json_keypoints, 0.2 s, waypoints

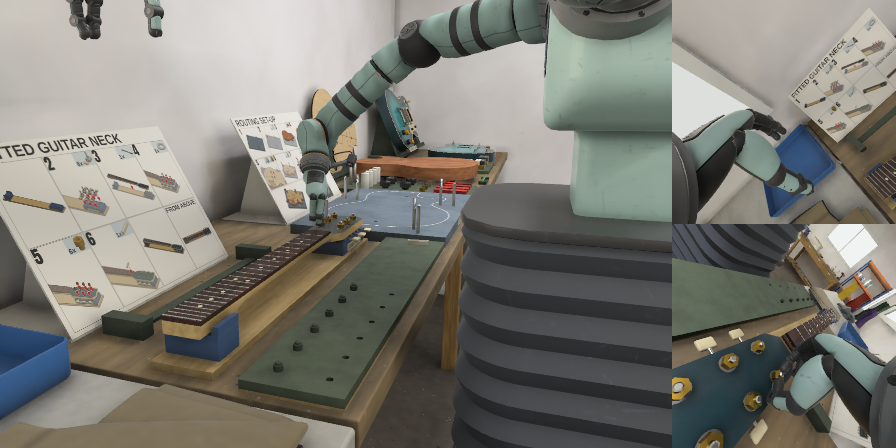R 487 -282 48, 0 0 -100, -27 96 0, 4, tips 15 25 90, 16 47 92, 5 36 62. L 501 254 389, 0 0 -100, -100 0 0, 70, tips 12 2 105, 18 -80 105, 3 -81 105. Base. Camera 77 774 329, 32 -92 -24, -94 -33 0
{"right": {"points": [487.2, -282.1, 167.9, 490.5, -293.3, 47.9, 483.9, -269.8, 48.0], "thumb": [14.5, 24.5, 90.5], "index": [15.8, 46.9, 92.5], "middle": [4.8, 36.2, 61.6]}, "left": {"points": [500.7, 254.5, 509.2, 456.3, 254.4, 389.1, 546.2, 254.2, 389.4], "thumb": [12.2, 2.0, 104.7], "index": [17.5, -80.2, 105.3], "middle": [3.4, -80.6, 105.4]}, "base": [0.0, 0.0, 0.000]}

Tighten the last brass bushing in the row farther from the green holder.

{"right": {"points": [487.2, -282.5, 167.6, 489.9, -291.6, 47.5, 484.5, -272.3, 47.6], "thumb": [15.6, 36.1, 85.5], "index": [17.3, 37.2, 85.4], "middle": [5.3, 36.2, 59.6]}, "left": {"points": [500.9, 254.3, 509.2, 456.5, 254.3, 389.0, 546.3, 254.0, 389.4], "thumb": [12.3, 2.0, 104.8], "index": [17.5, -80.3, 105.3], "middle": [3.4, -80.8, 105.4]}}
